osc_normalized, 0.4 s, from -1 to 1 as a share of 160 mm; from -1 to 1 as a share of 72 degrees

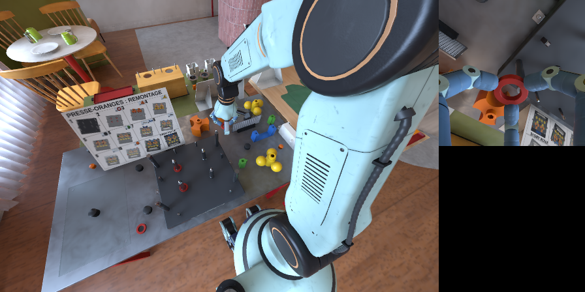R 412 -1 988, 0 -1 -100, -19 98 -1, 33, tips 0 -25 132, 21 11 132, -22 12 132. Base. Camera 37 183 1489, 49 -21 -85, -38 -92 0

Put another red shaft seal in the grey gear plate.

[-0.127, 0.484, -0.011, 0.000, 0.000, 0.000, 0.75, 0.000, 0.000, 0.000, 0.000, 0.000, 0.000, 0.000, 0.000, 0.000, 0.000, 0.000, 0.000]
